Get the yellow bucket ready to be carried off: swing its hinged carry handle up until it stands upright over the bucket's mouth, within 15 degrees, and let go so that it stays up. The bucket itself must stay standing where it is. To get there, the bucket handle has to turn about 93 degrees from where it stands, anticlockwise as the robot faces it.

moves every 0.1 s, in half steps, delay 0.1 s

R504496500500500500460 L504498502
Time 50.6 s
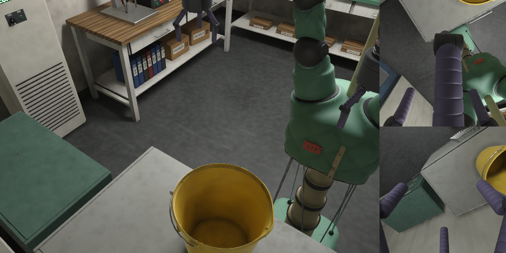C542 R503605461498600499580501439102e574553512 L586606367499600500421499562102e664553406

R503502497499504497460
R501514494498510490460
R498528488496516483500 L504496500
R496540483494522473460
R494548478493526471460
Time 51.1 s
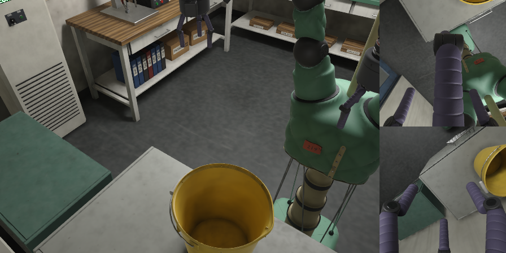C542 R503608460505600497575495434068e572554510 L586606367499600500421499562102e664553406

R494550478492530468478
R493550480492530468500
R493550480492530468500
R493550480492530468500
R493550480492530468500
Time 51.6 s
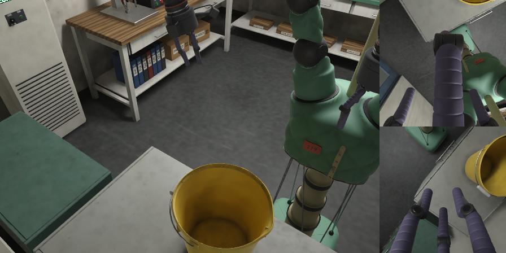C542 R500621455528595488554474420035e561559504 L586606367499600500421499562102e664553406

R493550482492530468500
R493550482492528468500
R493550482494528469500
R493550482494530469500
R493548482491530470500
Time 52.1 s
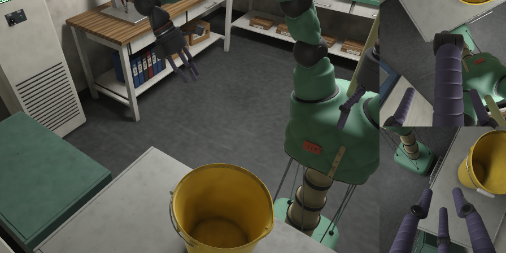C542 R498633450547584474526459413035e549566500 L586606367499600500421499562102e664553406

R493550482491530470500
R491548481492530468500
R491548481492530468500
R489546480492530468500
R489548480492530468500
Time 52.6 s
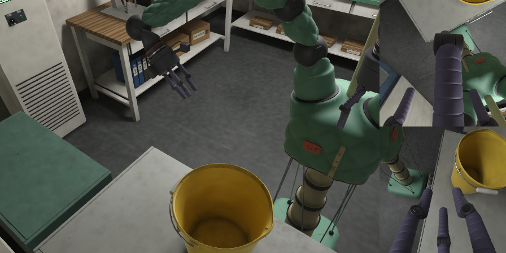C542 R495645446558569457494451413035e539576500 L586606367499600500421499562102e664553406

R491548481492530468500
R492548479494530469500
R492548479493530471500
R491548476491530470500
R490548478492530468500
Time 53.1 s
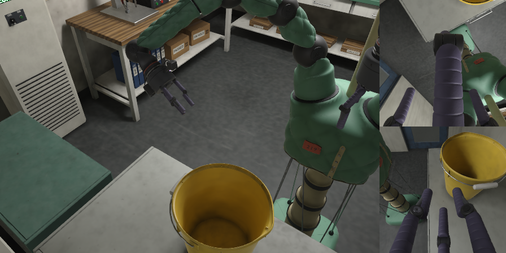C542 R492656441561551439462452421035e531586500 L586606367499600500421499562102e664553406

R489548476492530468500
R491548476492530468500
R491548475492530468500
R491546475492530468500
R490546472494530469500
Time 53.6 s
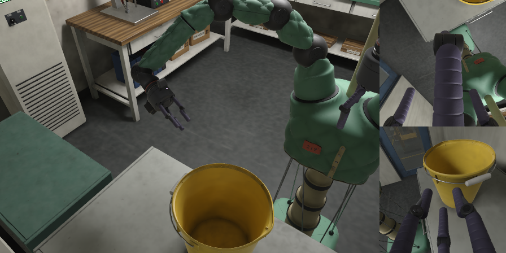C542 R489668435556532423434461436035e525598501 L586606367499600500421499562102e664553406

R490544472494530469500
R491544470494530469500
R491542470491530470500
R492542468491530470500
R493542466492530468500
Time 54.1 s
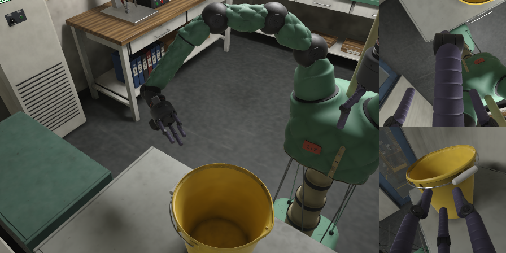C542 R486679428542515410414477455035e521608501 L586606367499600500421499562102e664553406

R493542465492532468500
R493538465494530469500
R497534466494526473500
R497526471496522479500
R501520477496518483500
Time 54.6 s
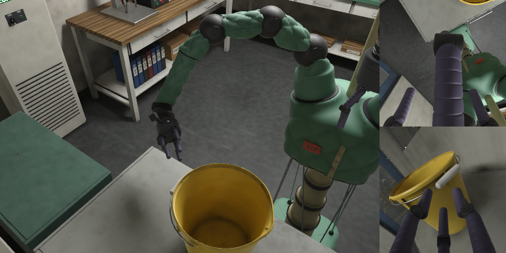C542 R484688420523501403403496477035e519617499 L586606367499600500421499562102e664553406

R502512486498512488500
R502504494498506495500
R503498499
hold
hold
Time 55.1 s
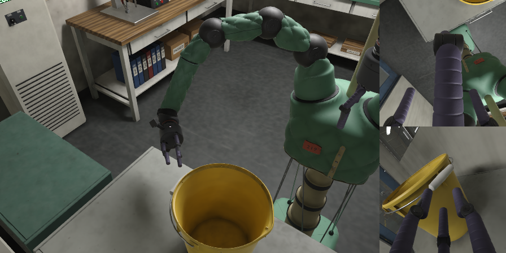C542 R483691418517499401401503483035e519620498 L586606367499600500421499562102e664553406

hold
hold
R506494501
R506492501
R506492501
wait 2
R506496496
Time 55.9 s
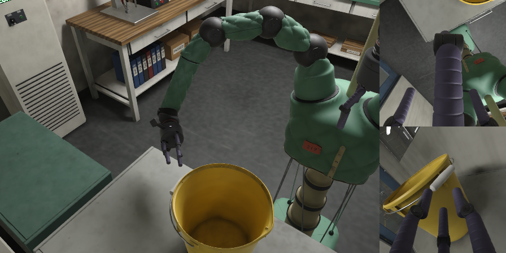C542 R484690418517499401401503483035e519619498 L586606367499600500421499562102e664553406

R511496481
R514496462
R519496445
R521498437
R521496441
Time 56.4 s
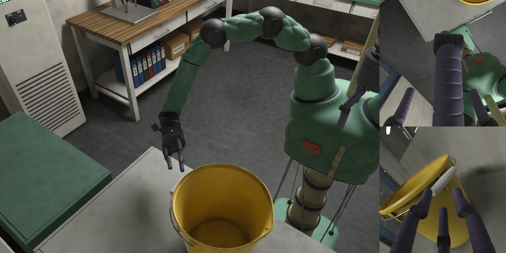C542 R486690411517499401401503483035e519619495 L586606367499600500421499562102e664553406

R515494454500502500500
R513494471
R509494480
hold
hold
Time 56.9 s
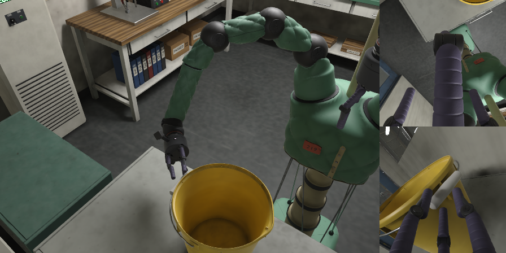C542 R488690402516498401401503484035e520619489 L586606367499600500421499562102e664553406

R504496500
R504496500500500500484
hold
hold
hold
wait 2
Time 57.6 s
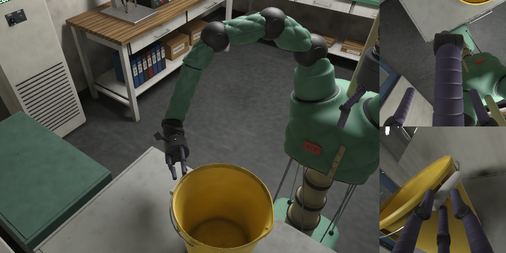C542 R489690401516498401401503484023e520619488 L586606367499600500421499562102e664553406

hold
hold
R504496502500500500507
hold
R503496503
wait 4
R502484501505500509500
R502472501511500515500
R504454502518500525500
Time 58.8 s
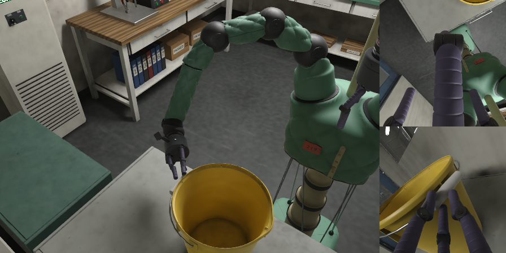C542 R488690402516499401401503484022e520618489 L586606367499600500421499562102e664553406

R507442499522500531500
R512436497524500536500
R516436494524498536500
R517438490524498536500
R521438487524498536500
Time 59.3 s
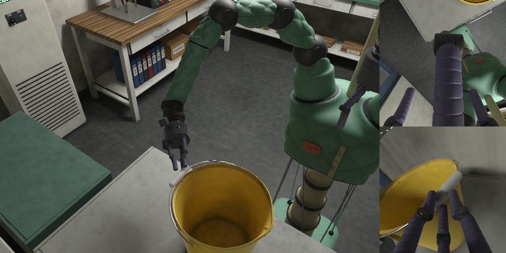C542 R489678401514519403403482483022e527599491 L586606367499600500421499562102e664553406

R523438486525500537500
R527440483526500535500
R531444483524500534500
R535446480524500534500
R537450479524500536500
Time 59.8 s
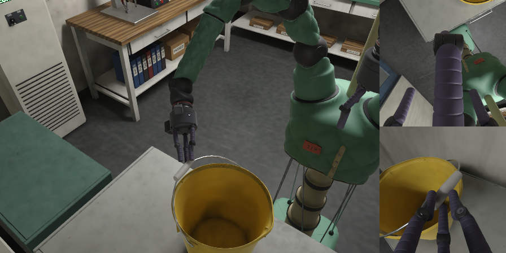C542 R494666398505541409412459477022e540580493 L586606367499600500421499562102e664553406

R541452476525498537500
R543454475524498536500
R545458471524498534500
R548462470524500534500
R548466469526500535500
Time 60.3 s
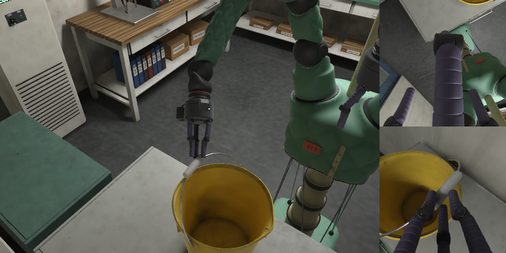C542 R502656392491557419426442467022e554568494 L586606367499600500421499562102e664553406

R550470469525500537500
R548474469523498534500
R537476475517498527500
R526482481510498517500
R518490488508500512500
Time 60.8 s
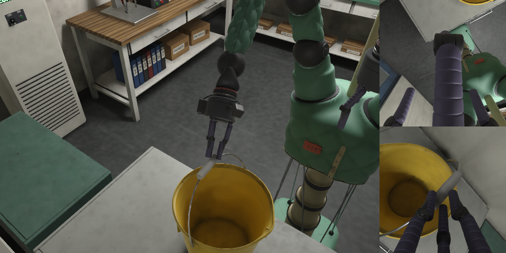C542 R512649386474567431443431454022e561559493 L586606367499600500421499562102e664553406

R517494490506500511500
R519494491507500509500
R517494490509500510500
R520496489510500511500
R528494486515500515500
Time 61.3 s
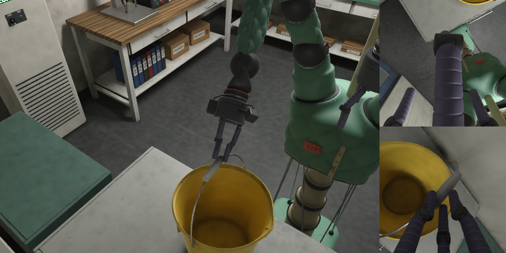C542 R515648383468568434450428451022e561556490 L586606367499600500421499562102e664553406

R534494482515500520500
R532496481515500520500
R527498483511500515500
R517498490507500509500
hold
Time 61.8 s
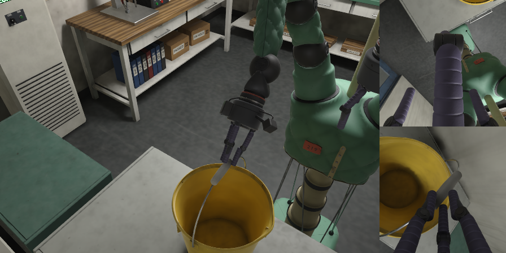C542 R521647379458570442460428443022e564555486 L586606367499600500421499562102e664553406

hold
hold
R501500503498500499526
hold
hold
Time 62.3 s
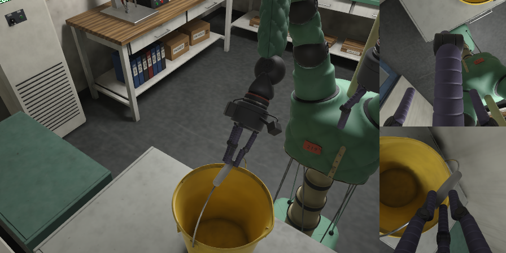C542 R522647379457569442461428442022e564555485 L586606367499600500421499562102e664553406

hold
hold
hold
hold
R501494503500500500500
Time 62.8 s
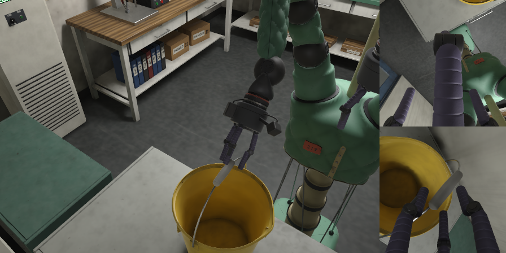C542 R522648379457569442461428443048e564555485 L586606367499600500421499562102e664553406

R503492503
R506478507
R510460513
R518434525
R525416537
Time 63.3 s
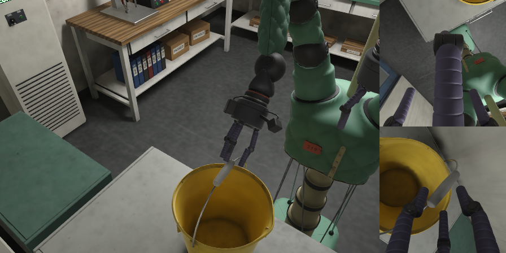C542 R522645379457569442461428443048e565554487 L586606367499600500421499562102e664553406

R533406545
R535408545
R532420542
R527440533
R517464520
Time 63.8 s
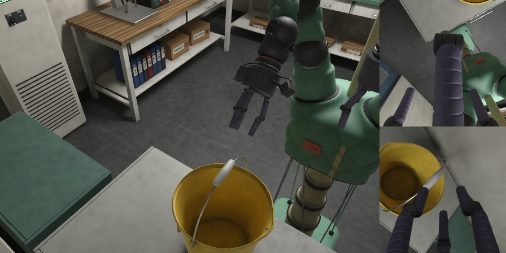C542 R528626389457569442461428443048e574550503 L586606367499600500421499562102e664553406

hold
hold
hold
hold
hold
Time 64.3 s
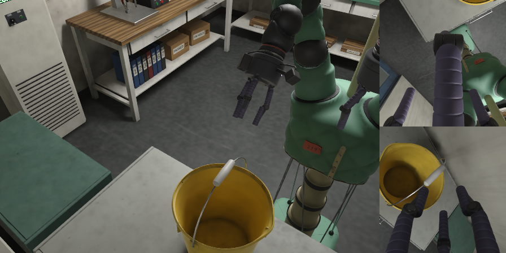C542 R530622391457569442461428442048e576550507 L586606367499600500421499562102e664553406

hold
hold
hold
hold
hold
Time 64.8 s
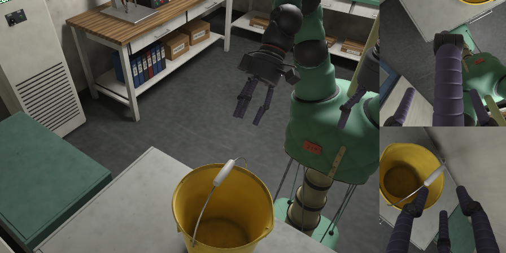C542 R530622391457569442461428442048e576550507 L586606367499600500421499562102e664553406

hold
hold
hold
hold
hold
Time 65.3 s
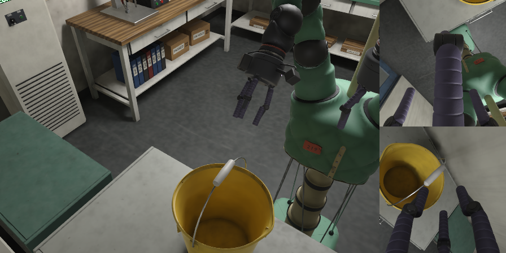C542 R530622391457569442461428442048e576550507 L586606367499600500421499562102e664553406

done
